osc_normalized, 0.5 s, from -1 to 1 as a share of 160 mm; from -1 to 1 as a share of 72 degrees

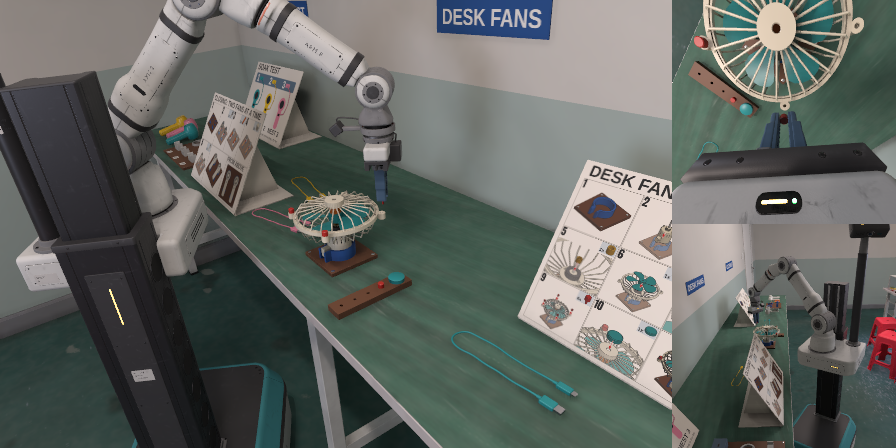R -76 -568 163, -1 0 -100, 97 -25 -1, 11. Base. Camera -1034 -479 603, 89 2 -46, -4 -99 -11

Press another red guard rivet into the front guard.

[0.013, 0.006, -0.046, -0.001, -0.003, -0.010, 0.99, 0.000, 0.000, 0.000]
